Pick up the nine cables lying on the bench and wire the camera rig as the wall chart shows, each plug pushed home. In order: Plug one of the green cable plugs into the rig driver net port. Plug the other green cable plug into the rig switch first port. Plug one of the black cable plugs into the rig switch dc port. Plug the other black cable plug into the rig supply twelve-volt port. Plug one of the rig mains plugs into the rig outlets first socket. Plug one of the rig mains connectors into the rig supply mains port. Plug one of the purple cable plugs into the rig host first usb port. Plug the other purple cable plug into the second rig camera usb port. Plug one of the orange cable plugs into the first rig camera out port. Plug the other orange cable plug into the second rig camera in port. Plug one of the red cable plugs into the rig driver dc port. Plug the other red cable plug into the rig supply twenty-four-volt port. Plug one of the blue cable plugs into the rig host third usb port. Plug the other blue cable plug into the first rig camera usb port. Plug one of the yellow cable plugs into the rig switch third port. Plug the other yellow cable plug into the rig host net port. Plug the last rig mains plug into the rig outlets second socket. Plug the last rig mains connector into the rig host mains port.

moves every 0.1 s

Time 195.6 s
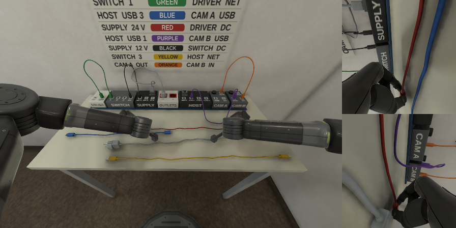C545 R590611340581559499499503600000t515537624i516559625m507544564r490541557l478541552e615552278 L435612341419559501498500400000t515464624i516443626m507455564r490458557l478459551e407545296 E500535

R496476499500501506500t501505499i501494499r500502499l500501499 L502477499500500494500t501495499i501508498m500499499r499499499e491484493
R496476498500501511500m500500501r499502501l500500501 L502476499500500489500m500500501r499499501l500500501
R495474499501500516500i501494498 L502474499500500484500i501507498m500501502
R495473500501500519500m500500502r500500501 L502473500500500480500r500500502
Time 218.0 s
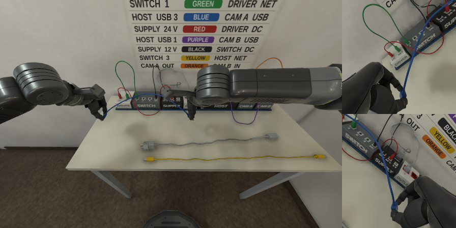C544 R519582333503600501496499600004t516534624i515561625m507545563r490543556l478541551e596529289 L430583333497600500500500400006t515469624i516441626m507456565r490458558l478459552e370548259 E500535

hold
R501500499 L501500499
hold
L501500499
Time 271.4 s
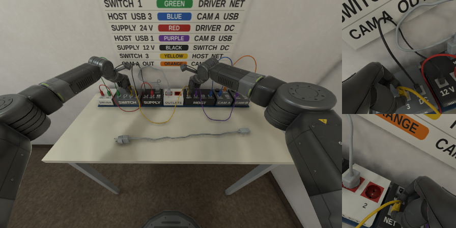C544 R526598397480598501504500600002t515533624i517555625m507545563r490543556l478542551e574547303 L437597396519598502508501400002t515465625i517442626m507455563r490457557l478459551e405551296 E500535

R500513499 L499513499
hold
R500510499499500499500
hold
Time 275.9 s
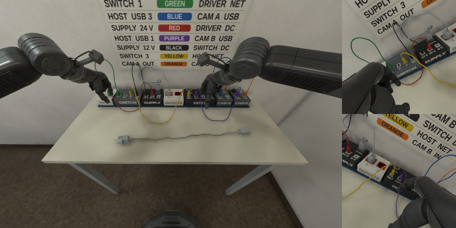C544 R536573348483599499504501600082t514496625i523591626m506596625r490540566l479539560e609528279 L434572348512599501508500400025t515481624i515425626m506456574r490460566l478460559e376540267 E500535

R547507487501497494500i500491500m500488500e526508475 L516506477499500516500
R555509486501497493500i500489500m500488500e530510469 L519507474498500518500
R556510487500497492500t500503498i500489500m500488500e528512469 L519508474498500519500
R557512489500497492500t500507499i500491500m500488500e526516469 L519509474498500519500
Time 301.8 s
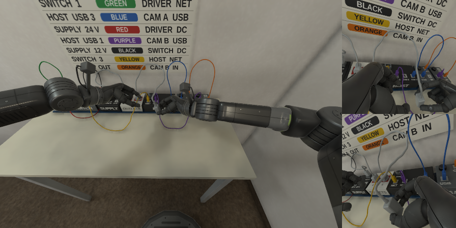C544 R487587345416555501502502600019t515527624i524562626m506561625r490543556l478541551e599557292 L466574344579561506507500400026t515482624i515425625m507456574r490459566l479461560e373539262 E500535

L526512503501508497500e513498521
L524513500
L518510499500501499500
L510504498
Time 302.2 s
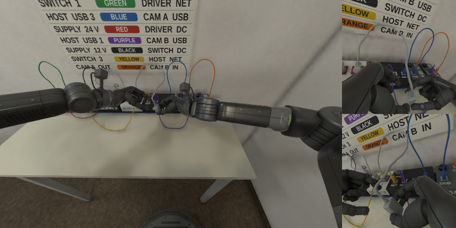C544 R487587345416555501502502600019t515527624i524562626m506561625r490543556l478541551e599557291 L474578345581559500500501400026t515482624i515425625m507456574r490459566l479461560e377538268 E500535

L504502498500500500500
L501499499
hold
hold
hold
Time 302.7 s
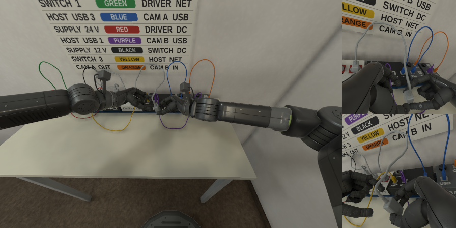C544 R487587345416555501502502600019t515527624i524562626m506561625r490543556l478541551e599557291 L476579345581559500500501400026t515482624i515425625m507456574r490459566l479461560e377538269 E500535

L503501499
L506502499499500500500
L510504499498501499500
L512505499
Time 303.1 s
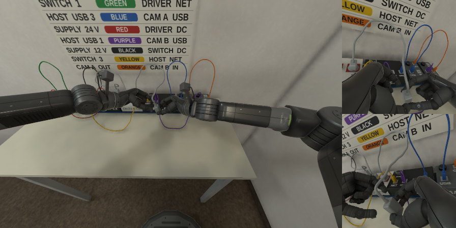C544 R487587345416555501502502600019t515527624i524562626m506561625r490543556l478541551e599557292 L478580345581558499499499400026t515482624i515425625m507456574r490459566l479461560e378538271 E500535

L513506499
L511505499
L509504498499500500500
L506503498
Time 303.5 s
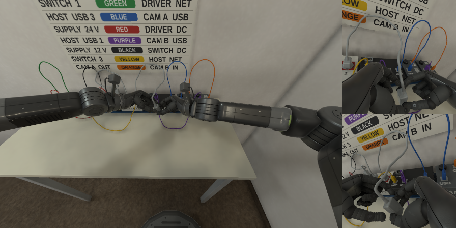C544 R487587345416555501502502600019t515527624i524562626m506561625r490543556l478541551e599557291 L482582345582558498499498400026t515482624i515425625m507456574r490459566l479461560e380540274 E500535

hold
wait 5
L502500499
hold
Li500501500
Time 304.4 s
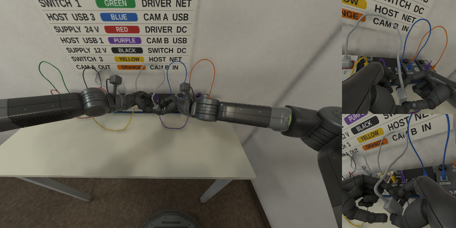C544 R487587345416555501502502600019t515527624i524562626m506561625r490543556l478541551e599557291 L482583345582558498499498400026t515482624i515424625m507456574r490459566l479461560e381541274 E500535

Rt501520494i498492497m500492496
Rt501522493i498490497m500491496 L501499498
Rt501521494i498491497m500492496 Lt500497500
Rt501517495i499493498m500494497 Lt500495500i501500500
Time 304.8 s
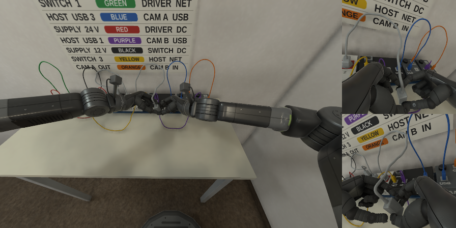C544 R487587345416555501502502600019t514527624i523562626m506561624r490543556l478541551e599557291 L482583345582558498499498400025t515480624i515424625m507456574r490459566l479461560e381541274 E500535

Lt500495500
Lt500495500
Rt502517495 Lt500496500
Lt500496500
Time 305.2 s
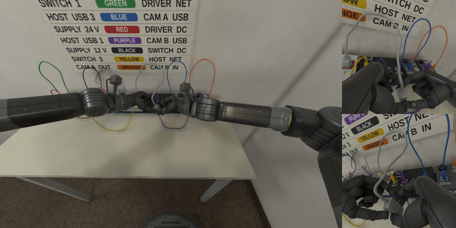C544 R487587345416555501502502600019t514527624i523562626m507562624r490543556l478541551e599557291 L482583345582558498499498400020t515475624i515423625m507456574r490459566l479461560e380541274 E500535

L501499499t500496500
Lt500496500
Lt500496500
Lt500500499i500501500
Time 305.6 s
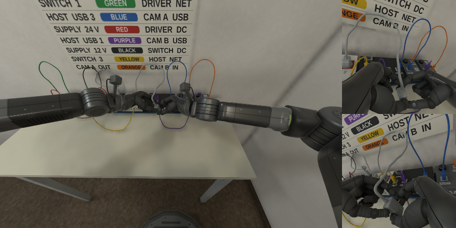C544 R487587345416555501502502600019t515528624i523562626m507562624r490543556l478541551e599557291 L482583345582558498499498400017t515471625i515423625m507456574r490459566l479461560e381541274 E500535

Lt500494498i500508499m500500499l500500499
Lm500500498r500500498l500499498
hold
Rt501519495i499491497m499492497 Lm500500498r500500498l500499498
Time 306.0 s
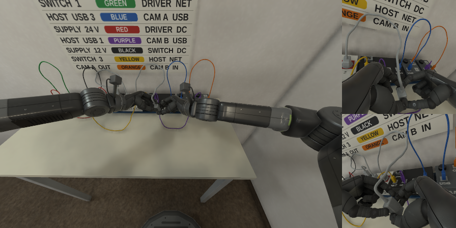C544 R487587345416555501502502600019t515528624i523563626m507562624r490543556l478541551e599557291 L482583345582558498499498400014t515470624i515426625m507456572r490459564l479460558e380541274 E500535

Rt501521493i499489496m499491496 Lt500493499i501507499
Rt501523493i499488496m499490496 Lt501492498i502508499m500500498r500500498l500500499
Rt501523492 Lt501492498l500500499
Rm500490496 Lt500495499i501506500
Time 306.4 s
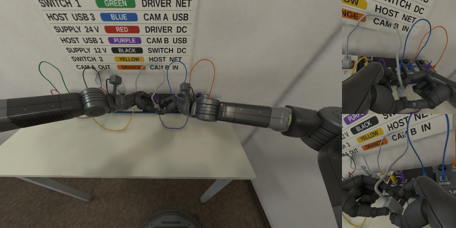C544 R487587345416555501503503600019t516528624i523563626m506561624r490543556l478541551e599557291 L482583345582558498499498400012t515469624i516428625m507456570r490459562l478460556e380541274 E500535

Lt500493498i500506499
Lt501492498i501507499
Lt501490497i501509498m500500499
Lt501489497i501510498l500500499
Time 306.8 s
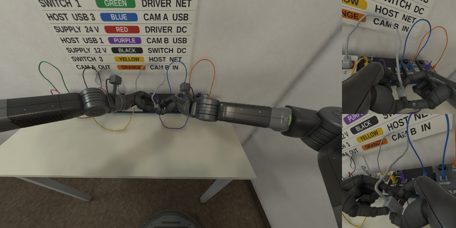C544 R487587345416555501503503600018t516528624i523563626m506562624r490543556l478541551e599557291 L482583345582558498499498400010t515468624i515430625m507456569r490459562l478460556e380541274 E500535

Lt501488497i501510498r500499499
Lt501488497i501511498m500500499
Rt499522493 Lt501486496i501512497r500499499
Lt501485495i501513497m500500499r500500499l501500499
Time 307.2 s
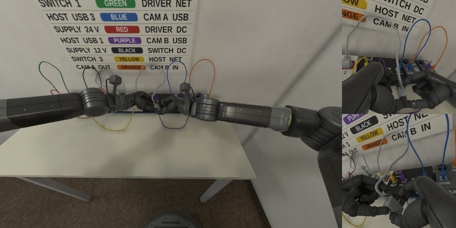C544 R487587345416555501503503600019t517528624i523563626m506562624r490543556l478541551e599557291 L482583345582558498499498400008t515467624i515432625m507456568r490458561l478460555e380541274 E500535

Lt502483495i502514497m500500499
Lt502482494i502515496r500500499
Lt502481494i502516496m500500499l500499499
Lt502480493i502517495m500500499r500500499
Rt499511497i499494498m500495498 Lt502479493i503518495
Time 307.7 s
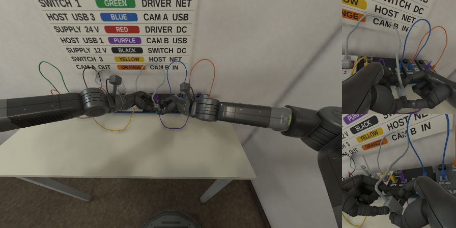C544 R487588345416555501503503600019t516528624i523563626m506562624r490543556l478541551e599557291 L482583345582558498499498400008t515467624i515432625m507456567r490459560l479459554e380541274 E500535

Rt501500500i500499500m500499500 Lt502478492i503519494m500500499r499499499l500500499
Rt500499500i500501500m500501500 Lt502477491i503520494m500500499r499499499
Rt500498500i500502500m500502500 Lt503476490i503521493m500500498r500499498
Ri500502500m500502500 Li504523493
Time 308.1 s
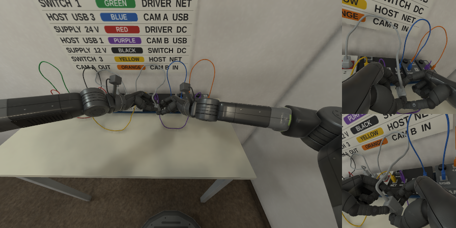C544 R487587345416555501502503600023t517526624i523565626m506564625r490543556l478541551e599557291 L482583345582558498499498400007t515466624i515432625m507456565r490458558l478459553e380541274 E500535

Rt500498500i500503500m500503500 Lt503475490i504524492m500499499r500500499l500499499
Rt499493500i500511499m500509500r500498503l500500502 Lt503474489i503525491
Rt499490500i501516499m500515500r500497504l500499503
Rt499492500i501515498m500511500r500500505l501498506 Lt504472488i504527490m500500499r500500499
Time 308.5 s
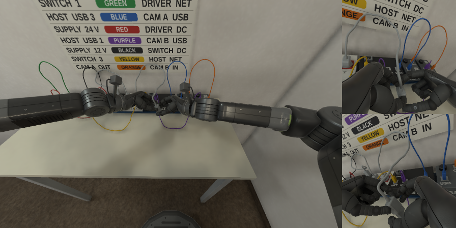C544 R487587345416554500502502600043t516519624i523578625m507576625r490541559l478541553e599557291 L482583345581558498499498400007t515466624i515432625m507455565r490458558l478458552e381541274 E500535

Ri501506499m500505500r500499503l501498505
Ri500498500r500500502l500500503 Lt504471487i505528489m500500498r500499499l500500499
Ri500496501r500500502l500500502
Rr500500502l500500502
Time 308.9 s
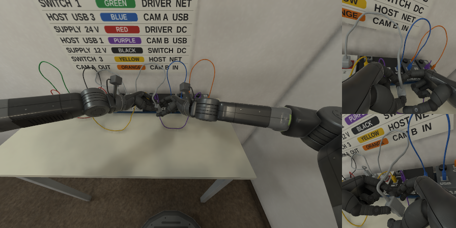C544 R487587345416555500502502600047t515516624i524578625m507578625r490541563l478540558e599557291 L482583345582558498499498400007t514465624i517432625m507455563r490457557l478458551e381541274 E500535

R501499499r500500502
R504497499r500500502
R508494499r500500502
R513490499
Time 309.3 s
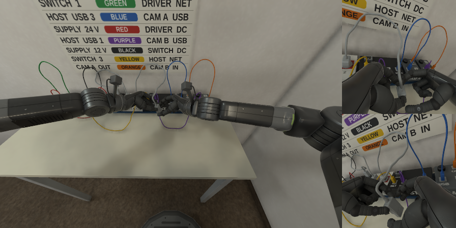C544 R489586345416555500502502600046t515516624i524578625m507578625r490541565l478539559e600556291 L482583345582558498499498400007t514465624i517432625m507455563r490457557l478458551e381541274 E500535

R518487499 Lt506471487r500500499
R523485495e519485486
R527485490e522484482
R529483482
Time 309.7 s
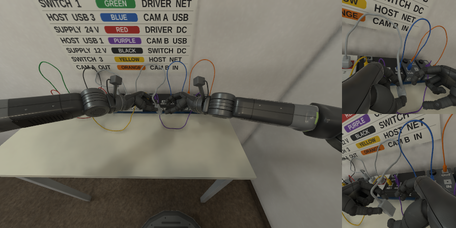C544 R497581343416554501502502600046t515516624i524578625m507578625r490541565l478539559e607552286 L482583345582558498499498400007t515465624i517432625m507455563r490457556l478458551e381541274 E500535

R529482475
R526484473
R520487478
R512492486
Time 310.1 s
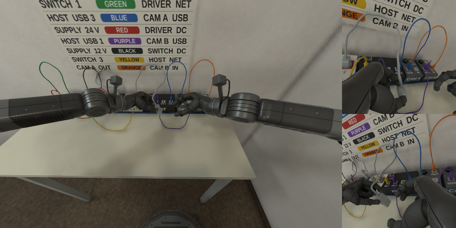C544 R507576335416554501502502600046t515516624i524578625m507578625r490541565l478539559e616549276 L482583345582558498499498400007t515465624i517432625m507455563r490457556l478458551e380541275 E500535

hold
R501499498
hold
R500499499
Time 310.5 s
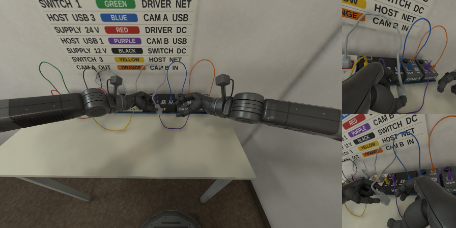C544 R507575334416555501502502600046t515516624i524578625m507578625r490541565l478539559e618548275 L482583345582558498499498400007t515465624i517432625m507455563r490457556l478458551e381541275 E500535

Lt507471487
R502499500 L499498500500497501500
R503500501500500499500 L498497502499493502500
R505501503 L496495505498487503500
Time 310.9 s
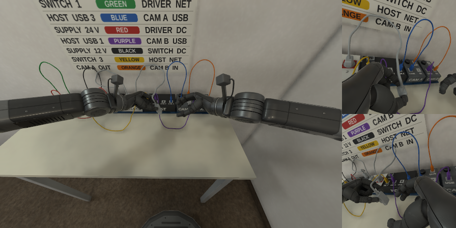C544 R508576334417555500502502600046t515516624i524578625m507578625r490541565l478539559e618548274 L482583346581559502504497400007t518465624i517432625m507455563r490457556l478458551e380542275 E500535

R507502504501500498500 L495493508498483503500
R508502505501499497500 L495491510498480504500
R508502504 L496491510498479504500t502471486e511494511
R507502505500500497500e500494499 L497490510498478504500e514492514
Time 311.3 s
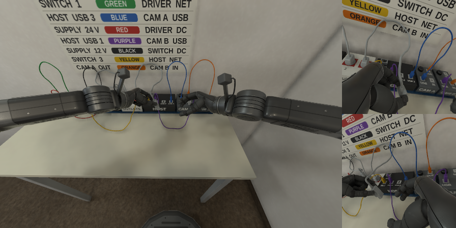C544 R511577336418558500501502600046t515516624i524578625m507578625r490541565l478539559e619547273 L479580351574563521531495405007t518465624i517432625m507455563r490457556l478458551e382542277 E500535

R507503505500500497500e500494499 L497492510498479504500e516490515
R506501505501500497500 L497492509497479504500
R506502505501499498500 L496492509497479504500
R507502505501500498500 L496490509497479504500
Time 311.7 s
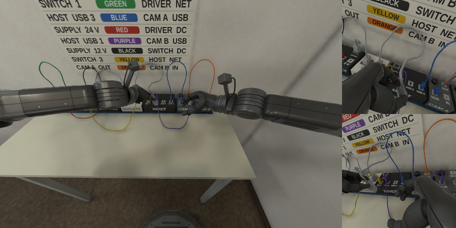C544 R513578339420560500501501600046t515516624i524578625m507578625r490541565l478539559e619545273 L477578355563568538556494418007t517465624i517431625m507455563r490457556l478458551e389539283 E500535

R508502505500500497500 L497491509497479504500
R508502504500500497500 L498491509497479504500e528484517
R508501504500499497500 L498491510497479505500
R508501505501499497500 L497491511498479505500
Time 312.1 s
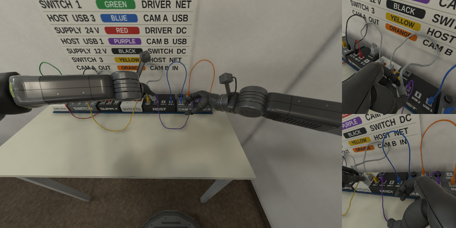C544 R517579341423563500500501600046t515516624i524578625m507578625r490541565l478539559e619545272 L475575360546573550577495436007t517465624i517431625m507455563r490457556l478458551e399533289 E500535

R507502505501500497500 L497492510497479504500
R507503505500500497500 L497492511497479504500
R507502504500500497500 L496492511497479504500e534489513
R507501505 L496492512498479504500
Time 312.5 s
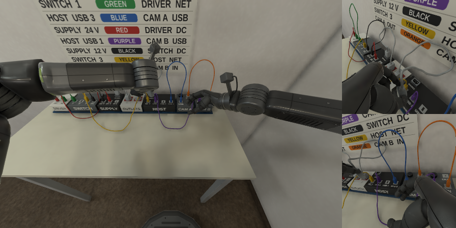C544 R520581343425566500500500600046t515516624i524578625m507578625r490541565l478539559e619544272 L473572365527577558592497461007t517465624i517431625m507455563r490457556l478458551e411529294 E500535

R507502505501500498500 L496491512498479504500
R506502505501499497500 L497491511497479504500
R506503504 L497493510497479504500
R505502504500500497500 L497493511497479505500
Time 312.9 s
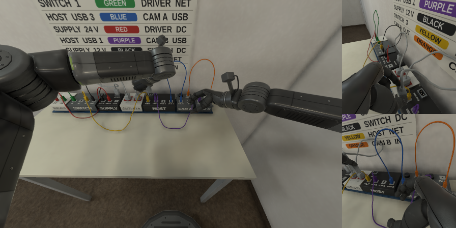C544 R522582345427568500499500600046t515516624i524578625m507578625r490541565l478539559e619543271 L471570369506580559599501488007t517465624i517431625m507455563r490457556l478458551e424527298 E500535

R506502504500500497500 L496493514498481504500
R507501505e499495500 L497495521498484503500t502472487i503529489
R508502507 L498499529499489502500
R510503509 L500503538500494502500
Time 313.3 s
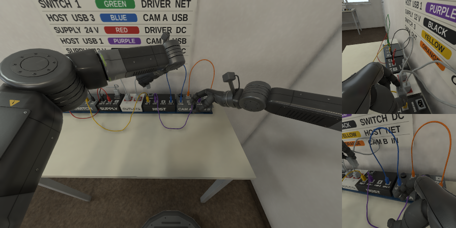C544 R526583348429570500499500600046t515516624i524578625m507578625r490541565l478539559e619543271 L470569378492582557600505507007t517465624i515432625m507455563r490457556l478458551e439530301 E500535

R510504509500500499500 L500506543
R510503508 L500510540
R507502505 L499512531e536527502
R504501502 L499516517e521526502
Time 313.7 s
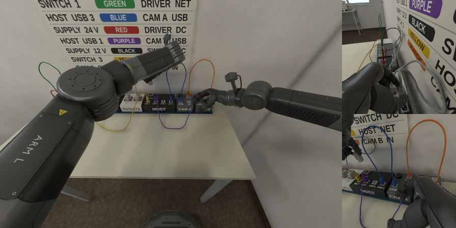C544 R529585351429571500499500600046t515516624i524578625m507578625r490541565l478539559e619544271 L470573393491582556599506508007t517465624i515432625m507455563r490457556l478458551e454538302 E500535

R501499500 L498519506e506522503
L499521500e498519503
L499520498
L499519498
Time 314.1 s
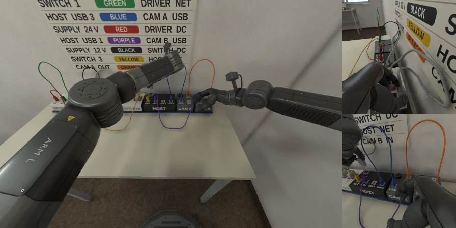C544 R530585351429571500499500600046t515516624i524578625m507578625r490541565l478539559e620544271 L470581393491582557600506508007t517465624i515432625m507455563r490457556l478458551e455545303 E500535

L498519498
L498516500t501472487
L498511500
L499505500
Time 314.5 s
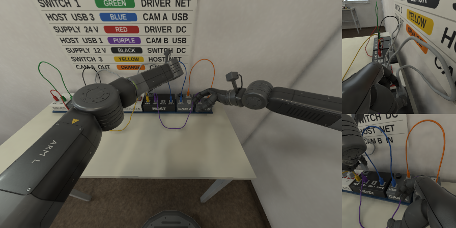C544 R530585351429571500499500600046t515516624i524578625m507578625r490541565l478539559e620544271 L470587394491581557600506508007t516465624i515431625m507455563r490457556l478458551e454549304 E500535

hold
hold
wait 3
R498499499 L497498498
hold
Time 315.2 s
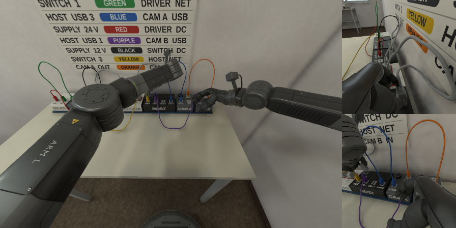C544 R530585351429571500499500600046t515516624i524578625m507578625r490541565l478539559e619544271 L470588394491581557600506508007t515465624i515431625m507455563r490457556l478458551e454549304 E500535

hold
hold
hold
L498499499499502501500
L497500499499504502500
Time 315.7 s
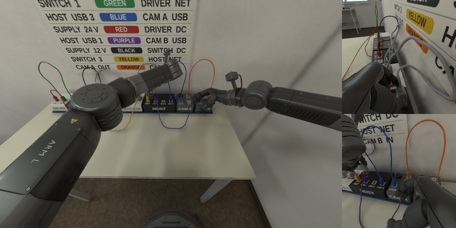C544 R529585351429571500499500600046t515516624i524578625m507578625r490541565l478539559e619544271 L469588394491582557600507506007t515465624i515431625m507455563r490457556l478458551e453549304 E500535

L496500500498506503500
L496500501498507503500e491506501
L497501501499506503500e493506500
L497502500
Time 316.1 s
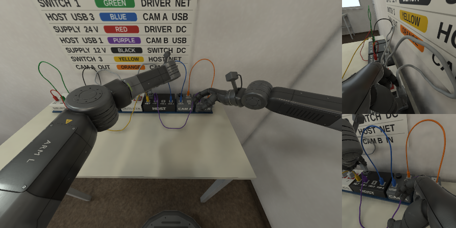C544 R529585351429571500499500600046t515516624i524578625m507578625r490541565l478539559e619544271 L468589394492583556599511498007t515465624i515431625m507455563r490457556l478458551e449550304 E500535

L499501499
L499500499500500500500
L499499499
hold
hold
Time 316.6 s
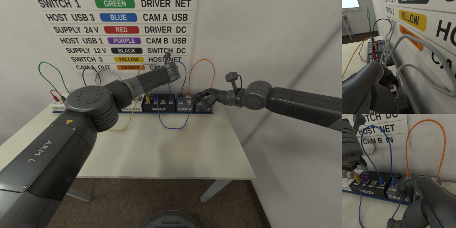C544 R530585351429571500499500600046t515516624i524578625m507578625r490541565l478539559e619544271 L468589395492583556599511498007t515465624i515431625m507455563r490457556l478458551e449551304 E500535

L499499498
hold
L499500498499500500500
L499500498t501473487i505530488
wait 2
